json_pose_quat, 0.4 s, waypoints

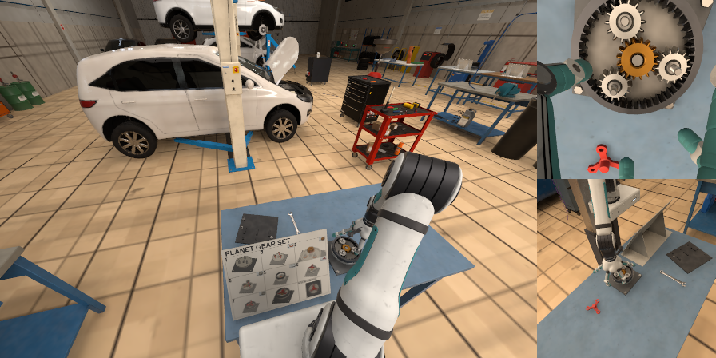R 399 -367 104, 0 0 -100, 73 -69 0, 112, tips 0 -63 146, 113 -37 129, 38 53 147, -38 52 146, -113 -37 129. Base. Camera 25 165 883, 76 -18 -63, -23 -97 0
{"arm": {"position": [0.399, -0.367, 0.104], "rotation": [0.002, -0.918, -0.395, -0.002], "gripper": 0.112, "thumb": [0.000, -0.063, 0.146], "index": [0.113, -0.037, 0.129], "middle": [0.038, 0.053, 0.147], "ring": [-0.038, 0.052, 0.146], "little": [-0.113, -0.037, 0.129]}, "base": [0.000, 0.000, 0.000]}

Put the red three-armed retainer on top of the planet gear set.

{"arm": {"position": [0.397, -0.406, 0.100], "rotation": [0.000, -0.894, -0.448, 0.001], "gripper": 0.087, "thumb": [0.000, -0.053, 0.146], "index": [0.112, -0.037, 0.129], "middle": [0.029, 0.039, 0.147], "ring": [-0.029, 0.041, 0.146]}}
